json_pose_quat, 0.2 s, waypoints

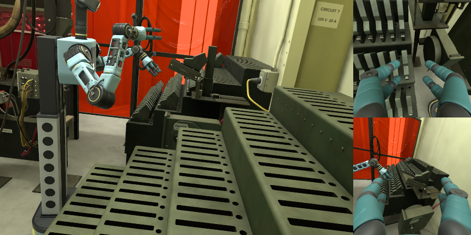R 403 -148 696, 56 83 -7, 81 -53 24, 112, tips 19 -66 131, 19 66 131, -19 66 131, -19 -66 131. L 518 373 430, 69 -26 -67, -33 -94 3, 48, tips 19 33 130, 19 -31 131, -19 -31 131, -19 31 131. Base. Camera 316 -1586 742, 18 93 -31, 98 -16 11
{"right": {"position": [0.403, -0.148, 0.696], "rotation": [0.245, -0.600, -0.419, -0.636], "gripper": 0.112, "thumb": [0.019, -0.066, 0.131], "index": [0.019, 0.066, 0.131], "middle": [-0.019, 0.066, 0.131], "ring": [-0.019, -0.066, 0.131]}, "left": {"position": [0.518, 0.373, 0.430], "rotation": [0.080, 0.903, -0.148, 0.396], "gripper": 0.048, "thumb": [0.019, 0.033, 0.130], "index": [0.019, -0.031, 0.131], "middle": [-0.019, -0.031, 0.131], "ring": [-0.019, 0.031, 0.131]}, "base": [0.000, 0.000, 0.000]}

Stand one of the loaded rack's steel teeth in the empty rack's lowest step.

{"left": {"position": [0.559, 0.377, 0.370], "rotation": [0.059, 0.922, -0.123, 0.361], "gripper": 0.032, "thumb": [0.019, 0.029, 0.131], "index": [0.019, -0.027, 0.131], "middle": [-0.019, -0.027, 0.131], "ring": [-0.019, 0.027, 0.131]}}
